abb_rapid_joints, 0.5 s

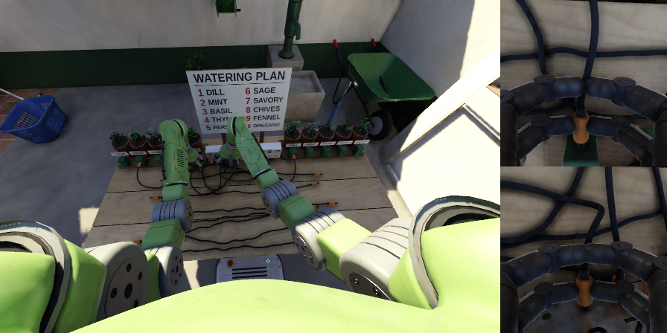R joints -24 28 15 60 154 123 73, 544 90 44, -7 29 -95, -1 96 29, 0, tips 18 -3 130, 18 6 130, -18 12 130, -18 -12 130. L joints 6 8 37 61 125 141 30, 539 249 41, -5 -1 -100, -1 100 -1, 0, tips 19 7 130, 18 -7 130, -18 -13 129, -18 9 129. Torso joints 711. Base. Camera 101 -3 743, 53 -3 -85, -6 -100 0
T_ROB_R: MoveAbsJ [-24.0,27.9,15.3,60.0,154.3,123.5,73.5], vmax, fine, tool0;
T_ROB_R: g_MoveTo 0.0;
T_ROB_R: Set_thumb [18.2,-2.7,130.2];
T_ROB_R: Set_index [18.4,6.4,130.1];
T_ROB_R: Set_middle [-18.4,12.1,130.0];
T_ROB_R: Set_ring [-18.4,-11.8,129.7];
T_ROB_L: MoveAbsJ [6.4,8.2,37.5,61.2,125.4,141.0,29.7], vmax, fine, tool0;
T_ROB_L: g_MoveTo 0.0;
T_ROB_L: Set_thumb [18.6,7.1,129.8];
T_ROB_L: Set_index [18.4,-7.2,130.4];
T_ROB_L: Set_middle [-18.4,-13.2,128.8];
T_ROB_L: Set_ring [-18.4,9.3,128.8];
Set_torso [711.0];
Set_base [0.0,0.0,0.0];

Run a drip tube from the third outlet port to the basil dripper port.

T_ROB_R: MoveAbsJ [-23.7,30.0,14.3,58.0,155.1,122.1,73.7], vmax, fine, tool0;
T_ROB_R: Set_thumb [18.3,16.9,113.2];
T_ROB_R: Set_index [18.4,-23.1,104.6];
T_ROB_R: Set_middle [-18.4,-15.5,107.6];
T_ROB_R: Set_ring [-18.4,15.8,107.7];
T_ROB_L: MoveAbsJ [6.3,8.8,37.1,60.8,125.6,140.7,29.8], vmax, fine, tool0;
T_ROB_L: Set_thumb [18.5,-11.2,114.8];
T_ROB_L: Set_index [18.4,22.2,105.6];
T_ROB_L: Set_middle [-18.4,15.0,108.6];
T_ROB_L: Set_ring [-18.4,-17.5,108.2];
Set_base [0.0,-0.1,0.0];
